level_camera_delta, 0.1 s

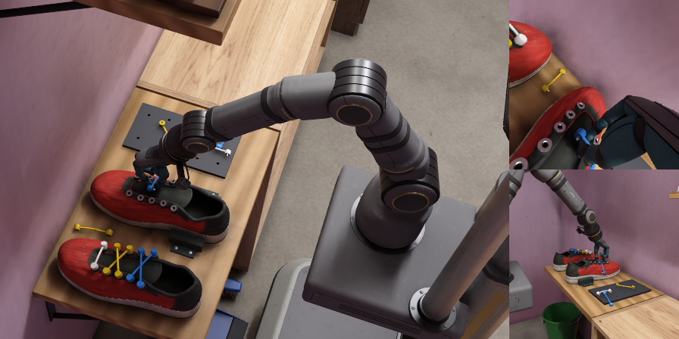R -42 1432 881, 13 99 -4, -94 14 31, 3, tips 13 28 105, 13 50 105, 5 37 63. Base. Camera 1515, 9 84 54, 99 -11 0

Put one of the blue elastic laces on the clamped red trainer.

R500500500500500500501t500500500i500500500m500500500 B500500500
